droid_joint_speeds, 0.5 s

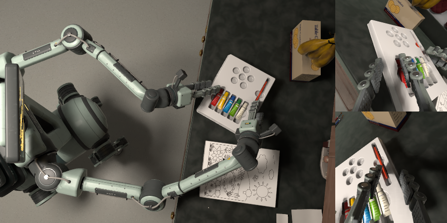R joints 88 47 -45 51 -99 78 19, 785 -430 92, 68 32 -66, -13 -83 -54, 39. L joints 102 -13 -84 65 -139 71 117, 701 -267 91, 86 -24 -45, 14 -75 65, 35. Torso joints 230. Camera 444 -380 1094, 8 12 -99, 82 -57 0

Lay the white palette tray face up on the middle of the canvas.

[-0.21, 0.49, 0.01, 0.76, -0.16, -0.07, 0.77, 0.68, -0.05, 0.09, 0.10, 0.09, 0.21, -0.36, -0.43, 0.72, 0.000]
